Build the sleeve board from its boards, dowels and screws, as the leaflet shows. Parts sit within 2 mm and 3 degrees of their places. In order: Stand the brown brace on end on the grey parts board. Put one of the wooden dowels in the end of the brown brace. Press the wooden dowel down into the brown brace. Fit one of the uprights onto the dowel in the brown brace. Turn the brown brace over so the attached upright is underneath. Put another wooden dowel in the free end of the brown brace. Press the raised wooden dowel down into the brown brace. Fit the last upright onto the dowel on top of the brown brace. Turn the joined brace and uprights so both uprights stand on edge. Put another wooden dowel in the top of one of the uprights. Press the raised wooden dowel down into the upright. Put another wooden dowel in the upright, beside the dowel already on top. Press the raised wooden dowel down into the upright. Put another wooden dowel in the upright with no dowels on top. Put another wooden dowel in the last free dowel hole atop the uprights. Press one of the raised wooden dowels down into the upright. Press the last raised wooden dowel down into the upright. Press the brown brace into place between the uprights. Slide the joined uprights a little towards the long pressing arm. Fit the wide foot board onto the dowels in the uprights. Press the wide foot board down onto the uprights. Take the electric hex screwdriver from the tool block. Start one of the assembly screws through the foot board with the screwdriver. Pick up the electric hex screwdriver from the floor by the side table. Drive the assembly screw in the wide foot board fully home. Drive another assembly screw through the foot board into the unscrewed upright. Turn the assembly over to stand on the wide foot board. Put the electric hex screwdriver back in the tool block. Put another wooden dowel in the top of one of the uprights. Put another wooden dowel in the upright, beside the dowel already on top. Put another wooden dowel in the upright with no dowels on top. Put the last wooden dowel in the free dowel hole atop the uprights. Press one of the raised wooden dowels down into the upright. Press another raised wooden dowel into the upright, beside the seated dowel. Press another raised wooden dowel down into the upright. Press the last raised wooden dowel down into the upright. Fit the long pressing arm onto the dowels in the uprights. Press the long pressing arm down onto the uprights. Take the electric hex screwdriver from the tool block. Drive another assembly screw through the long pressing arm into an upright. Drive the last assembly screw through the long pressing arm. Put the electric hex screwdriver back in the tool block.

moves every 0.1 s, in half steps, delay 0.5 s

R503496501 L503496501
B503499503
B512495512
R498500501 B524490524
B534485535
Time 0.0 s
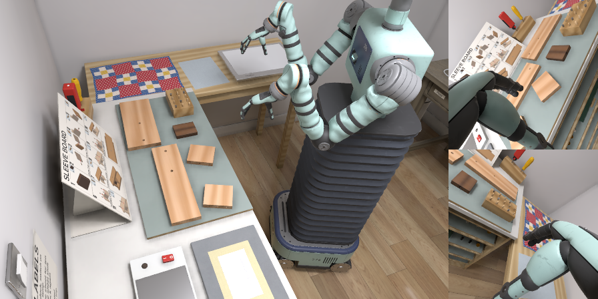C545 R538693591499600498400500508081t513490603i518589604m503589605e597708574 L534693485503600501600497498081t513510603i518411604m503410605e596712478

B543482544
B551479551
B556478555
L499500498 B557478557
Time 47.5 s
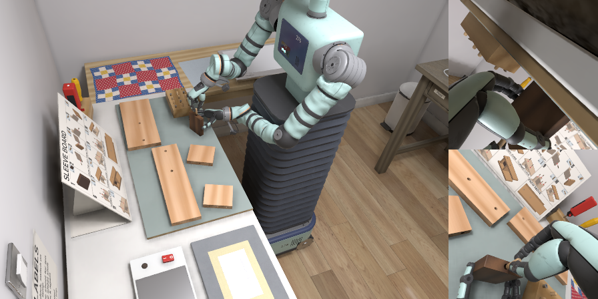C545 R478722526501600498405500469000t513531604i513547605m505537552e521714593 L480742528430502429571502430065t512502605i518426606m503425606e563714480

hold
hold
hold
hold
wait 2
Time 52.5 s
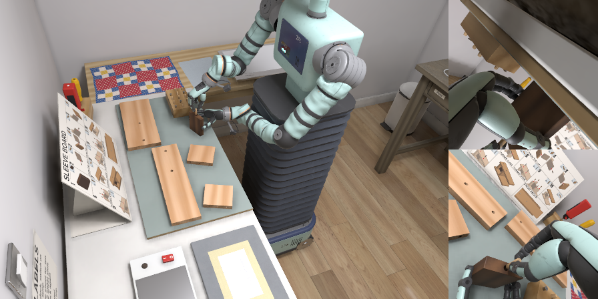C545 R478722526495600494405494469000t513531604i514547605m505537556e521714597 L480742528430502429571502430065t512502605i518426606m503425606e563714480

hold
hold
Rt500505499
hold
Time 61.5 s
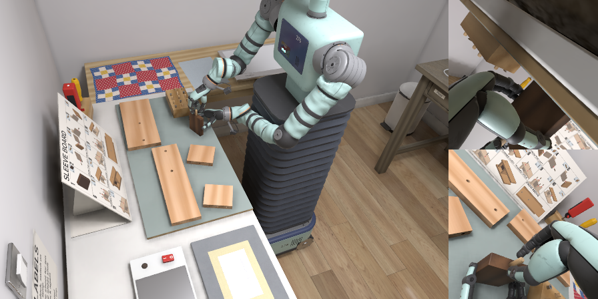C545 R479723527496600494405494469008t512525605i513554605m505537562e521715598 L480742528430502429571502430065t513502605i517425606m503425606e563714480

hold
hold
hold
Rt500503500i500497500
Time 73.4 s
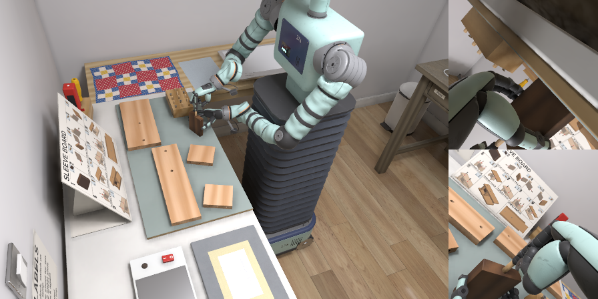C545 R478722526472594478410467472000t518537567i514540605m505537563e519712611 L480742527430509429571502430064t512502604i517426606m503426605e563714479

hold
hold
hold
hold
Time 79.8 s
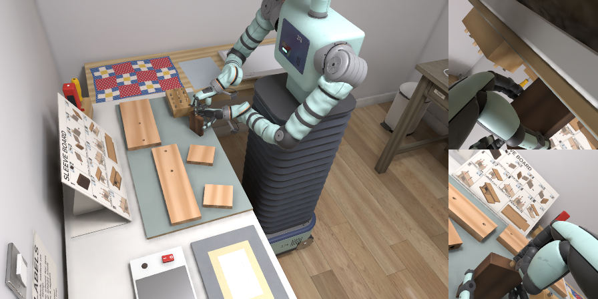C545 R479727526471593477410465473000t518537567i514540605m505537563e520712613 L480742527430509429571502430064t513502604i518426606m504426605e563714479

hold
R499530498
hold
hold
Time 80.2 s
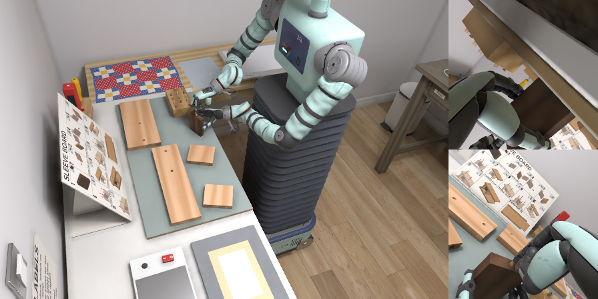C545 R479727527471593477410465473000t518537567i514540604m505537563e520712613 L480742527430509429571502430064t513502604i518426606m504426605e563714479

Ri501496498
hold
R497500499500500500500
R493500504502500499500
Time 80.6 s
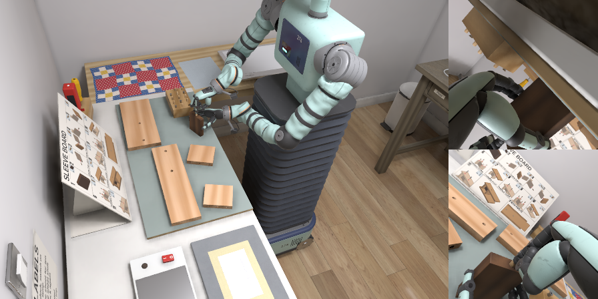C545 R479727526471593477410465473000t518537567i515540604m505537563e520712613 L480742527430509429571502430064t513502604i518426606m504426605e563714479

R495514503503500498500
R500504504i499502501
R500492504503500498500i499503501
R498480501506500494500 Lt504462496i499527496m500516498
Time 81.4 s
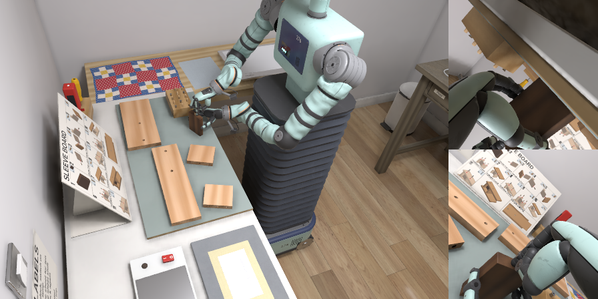C545 R479727526473594478410467472000t518536568i515536603m505537563e521713612 L480742527430509429571502430064t509501604i518425606m504424605e563714479

R501480490517500481500i500501500
R500484493513500483500i500501500e496496454
R500486496509500488500e488492468
R501490497507500491500e489492481
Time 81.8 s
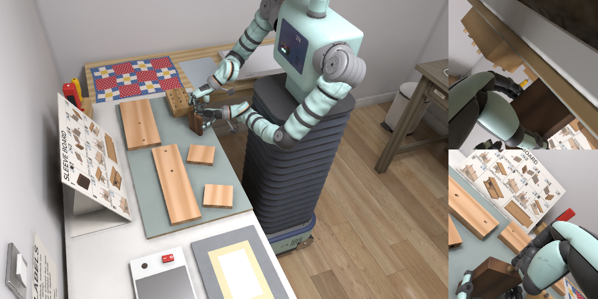C545 R478723526483597485407479470000t518537568i515538604m505537563e519714603 L479742527430509429571501430064t510502604i517426605m503425605e563714479

R502494499504500495500i500501500e489494490
hold
hold
Ri500501500
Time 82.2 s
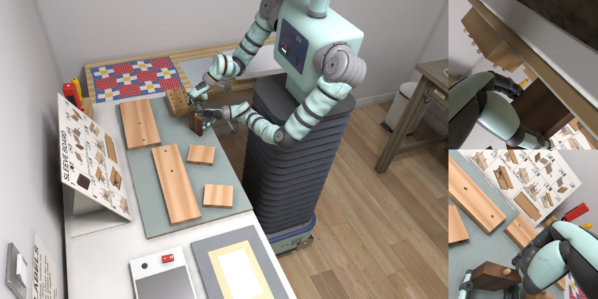C545 R478719524498600496405497469000t518537567i515538604m505537563e518713593 L479742527430509429571501430064t513502604i517426605m503426605e563714479

R502496499
hold
Ri500501500
R503498501
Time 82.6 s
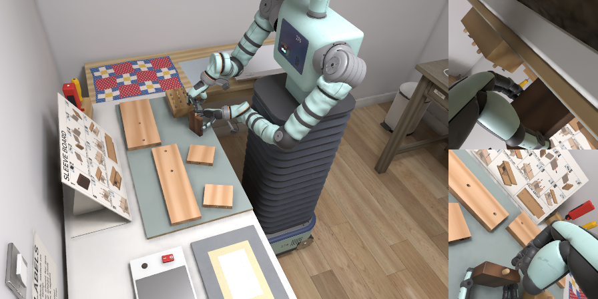C545 R478719524500600498405499469000t518537568i515537604m505537563e517712592 L479742527430509429571501430064t513502604i517426605m503426605e563714479

hold
hold
hold
hold
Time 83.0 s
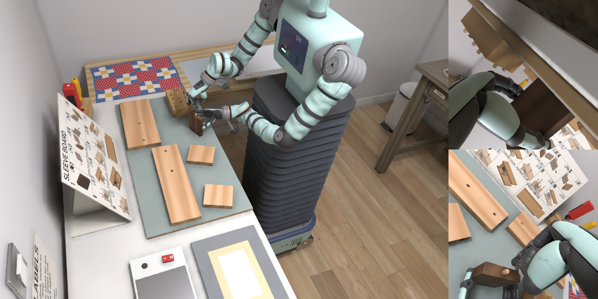C545 R478718524500600498405499469000t518537568i515537603m505537563e517712591 L479742527430509429571501430064t513502604i517426605m503426605e563714479

Rt500501501i499506502
Rt499499512i498519505m500501506
Rt497486530i498543502m499514524
Rt496461534i501560491m498546534
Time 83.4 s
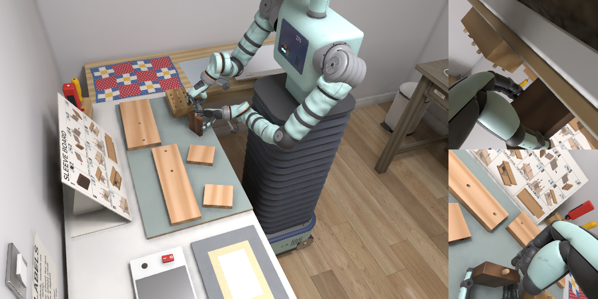C545 R478718524500600498405499469000t518537568i515537603m505537563e517712592 L479742527430509429571501430064t513502604i517426605m503426605e563714479

Rt495439516i504557482m499565523
Rt497444496i503537483m500562505
Ri503517487m500537493
Rt500484489
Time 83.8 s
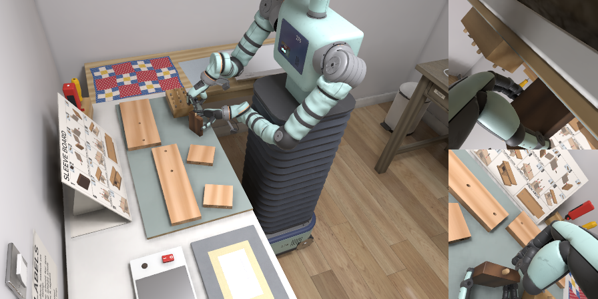C545 R478718524500600498405499469000t517536579i514553608m505538571e517712592 L479742527430509429571501430064t513502604i517426605m503426605e563714479

hold
Rt500497496m500502499
R502498496500502500500e496496498
R506498490500504500500e492494491
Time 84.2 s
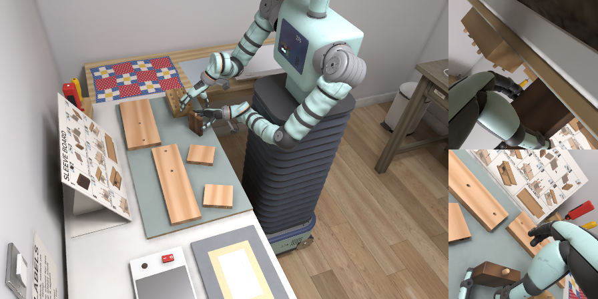C545 R478718524500600498405499469081t513481598i516606593m504602595e517712592 L479742527430509429571501430064t513502604i517426605m503426605e563714479

R507498477500508500500e491492480 Lt501461495m500514498
R510500462500514500500e496492461
R516502444500520500500
R520504431500526500500
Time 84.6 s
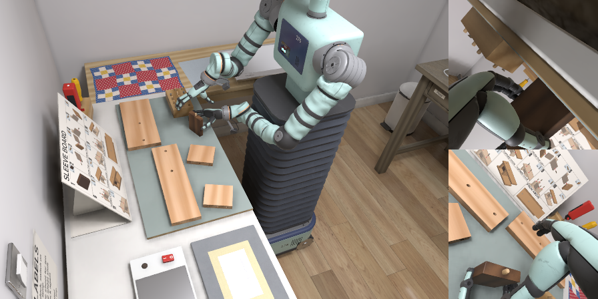C545 R478718524500600498405499469081t513469589i518610589m503610591e517712591 L479742527430509429571501430064t513502604i517426605m503426605e563714479

R521510421500528500500e511482419
R520522419500530500500e488468433
R518538427498526501500e474462448
R512558442498520501500e466462466
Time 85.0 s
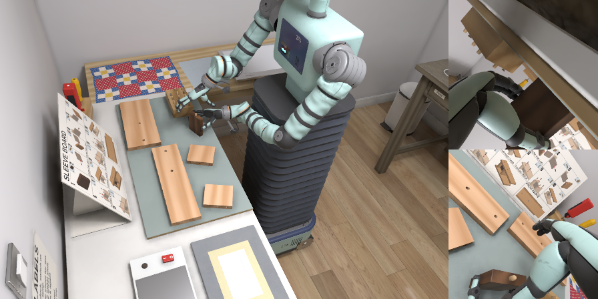C545 R480719517500600498403500477081t513469589i518610589m503611591e517711582 L479742527430509429571501430064t512502604i517426605m503425605e563714479

R508564458497516499500e467464475
R508554470497514499500e475468477
R507540480497510499500e484474481
R504524486
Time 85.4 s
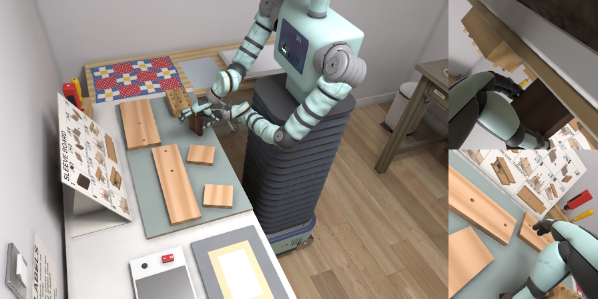C545 R485725498500600499400500501081t513469589i518610589m503611591e517705567 L479742527430509429571502430064t512502604i517426605m503425605e563714479

R503512494499502498500e491490493
R502502499500502500500
hold
hold
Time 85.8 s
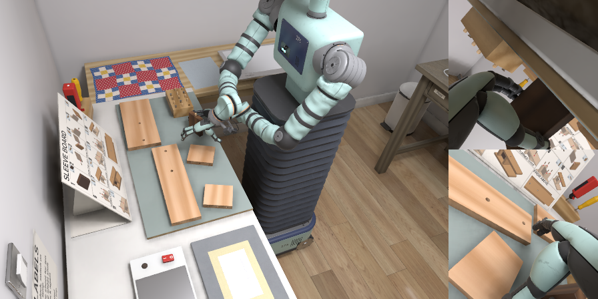C545 R487738490499600499401499512081t513469589i518610589m503611591e512698561 L479742527430509429571502430064t512502604i517426605m503425605e564714479

hold
R501500502t500505505i500495504m500495504
R501504502e492494502
R501506502i500496504m500495504
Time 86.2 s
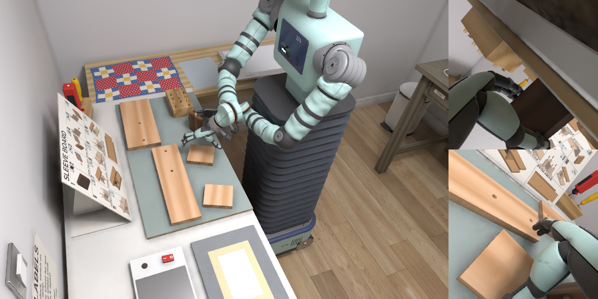C545 R487739489499600499401500513081t513469589i518610589m503611591e511697560 L479742527430509429571502430064t512502604i517426605m503425605e563714479

R501506502i500496503m500495504
R501508502i500496503e493494500
R501508502t500501501
R501508502t500502502
R501508502t500502501i500498501m500498501e494494501
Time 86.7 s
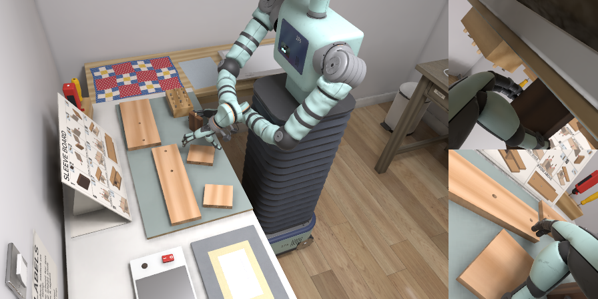C545 R487741489500600498401500513081t512473593i518606593m503606594e510696560 L479742527430509429571502430064t512502604i517426605m503425605e563714479

R501508502t500499499i500501500m500499500
R500508500t500502501i500499501m500498501
R501508502t500513506i500492503m500495501
R501508502t501523510i500484506m500491503e493494500
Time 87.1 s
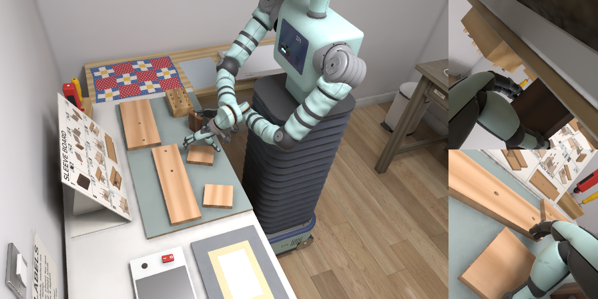C545 R487743489499600498401500513081t513475595i517602596m504603597e509695560 L479742527430509429571502430064t512502604i517426605m503425605e563714479

R500508500t500498499i500502499m500502499
R500508500
R501496502t500487494i500511496
Rt500494497i500504498m500503499
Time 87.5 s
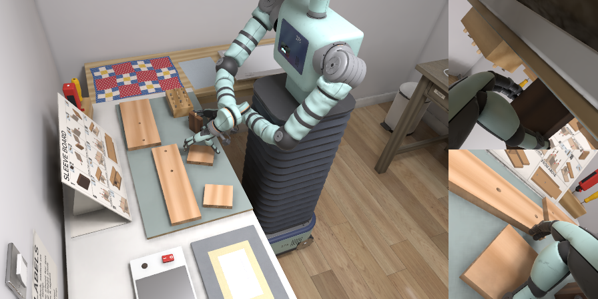C545 R487745489499600499401500513081t513476595i517602596m504601598e509695560 L479742527430509429571501430064t512502604i517426605m503425605e563714479

Rt500498499
hold
Rt500501500
hold
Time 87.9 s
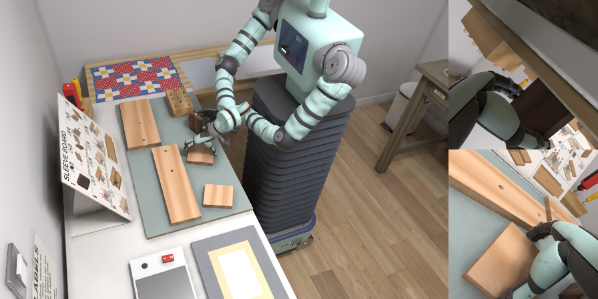C545 R486747489500600499401500513081t513479597i517600597m504601598e508694559 L479742527430509429571502430064t512502604i517426605m503425605e563714479

Rt500502501i500497502m500497502
Rt500505503i500495503m500495503
Ri500495503m500495503
Ri500495503m500495503
Ri500496503m500496503
Rt500501501i500496503m500496503
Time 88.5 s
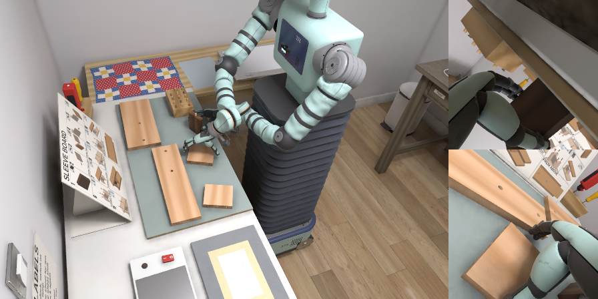C545 R486747489500600499401500513081t513477596i517601597m504601598e508694559 L479742527430509429571502430064t512502604i517426605m503425605e563714479

Rt500502501i500495503m500496503
Rt500503502i500494504m500495503
Rm500499500
Rt500503502i500499500m500500499
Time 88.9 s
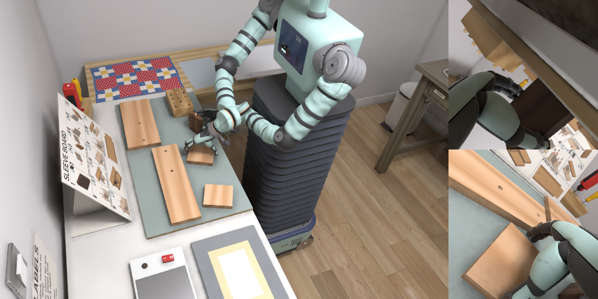C545 R486747489500600499401500513081t513482599i517596600m504596601e508694559 L479742527430509429571502430064t512502604i517426605m503425605e563714479

Rt500505503
Rt500504502i500499500m500499500
Rt500506501i500494502m500497501
Rt500506501i500493502
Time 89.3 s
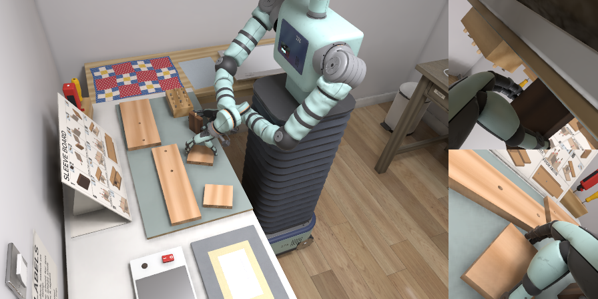C545 R486746489499600499401500513081t513484600i517592603m504593604e508694559 L479742527430509429571501430064t512502604i517426605m503425605e563714479

hold
Rt500506502i500495502
hold
hold
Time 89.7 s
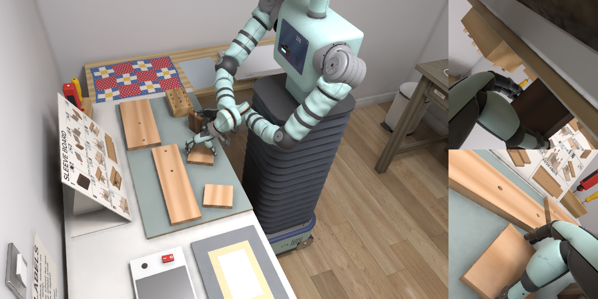C545 R486746489499600498401500513081t512486602i517590604m504592603e508694559 L479742527430509429571502430064t512502604i517426605m503425605e563714479

hold
hold
R501498502
hold
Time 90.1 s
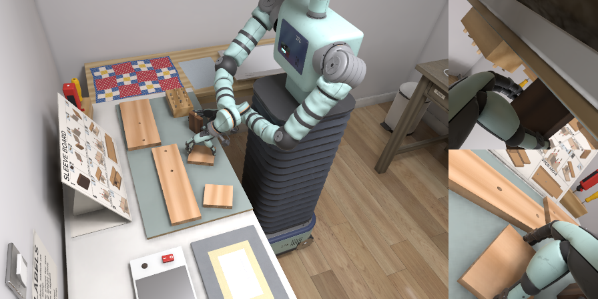C545 R486746489500600498401500513081t512489602i517588604m504591604e508694559 L479742527430509429571501430064t512502604i517426605m503425605e563714479

R503498501t500509503i500490502m500493502
hold
R503500501i500490501m500493501
hold
